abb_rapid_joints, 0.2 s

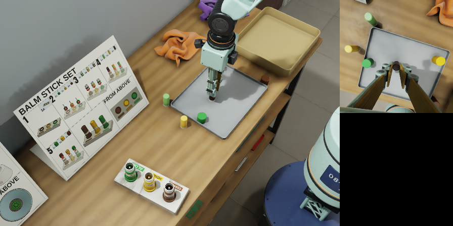R joints 73 24 128 0 28 8, 195 -543 73, 0 0 -100, -99 -15 0, 22. Torso joints 60. Camera 1027 -110 1194, -47 -35 -81, -61 79 1
MoveAbsJ [73.1,23.8,127.8,0.1,28.4,8.1], vmax, fine, tool0;
g_MoveTo 21.9;
Set_torso [59.8];

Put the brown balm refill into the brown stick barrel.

MoveAbsJ [72.5,21.4,126.3,0.1,32.4,8.7], vmax, fine, tool0;
g_MoveTo 0.4;
